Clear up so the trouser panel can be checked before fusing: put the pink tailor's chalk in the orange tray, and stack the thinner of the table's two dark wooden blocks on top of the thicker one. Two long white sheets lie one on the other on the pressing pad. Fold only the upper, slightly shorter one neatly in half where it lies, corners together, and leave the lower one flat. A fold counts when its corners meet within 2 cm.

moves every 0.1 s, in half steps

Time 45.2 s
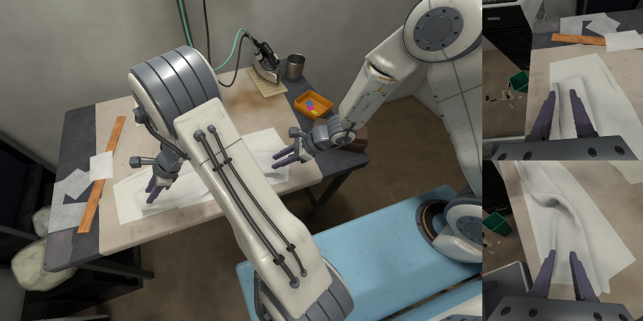C558 R521663348439579510517500599028e569541330 L417662317442579481469500595028e476547302

R501558502 L481558494
R500542493 L496544491
R499530486 L503536488
R498522484 L505526486
R497518485 L503520488
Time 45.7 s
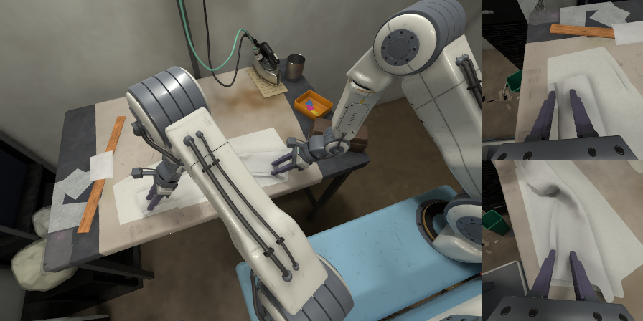C558 R521672347439579511517500598028e565549334 L415672316441579481469500595028e472554304

R497514490 L503514493
R498512494 L500512497
hold
hold
hold
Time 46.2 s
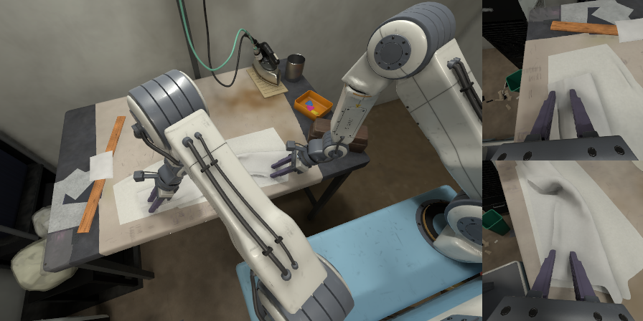C558 R521674346439578511517500598028e563550335 L415673315441579481469500595028e471556305

hold
hold
R502504499499500498490 L502504496500500500490
R502504499499500498490 L503504493500500500490
R500504500499500498493 L503504490500500500490
R500504500499500498491 L503504490500500500491
